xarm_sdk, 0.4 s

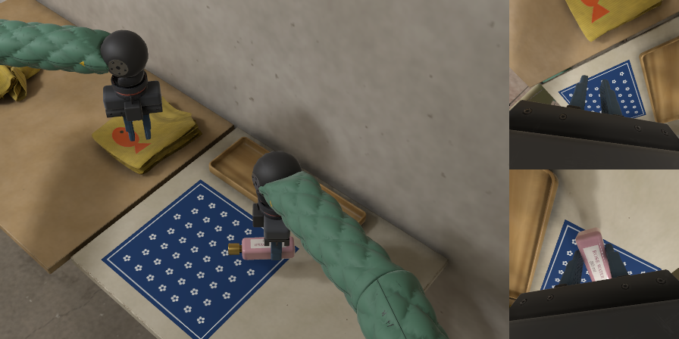R 719 -88 90, 0 0 -100, -74 -67 0, 38. L 688 268 189, -1 0 -100, 78 -63 -1, 22. Camera 148 -572 1156, 48 46 -75, 68 -74 -1
right.set_servo_cartesian([719.3, -87.8, 90.2, 179.7, -0.1, -48.1])
right.set_gripper_position(295)
left.set_servo_cartesian([688.4, 268.4, 188.9, -179.6, 0.4, 51.1])
left.set_gripper_position(171)

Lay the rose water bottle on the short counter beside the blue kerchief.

right.set_servo_cartesian([680.8, -25.8, 89.2, 180.0, 0.2, -65.5])
right.set_gripper_position(0)
left.set_servo_cartesian([715.3, 276.8, 161.1, -179.9, 0.3, 65.7])
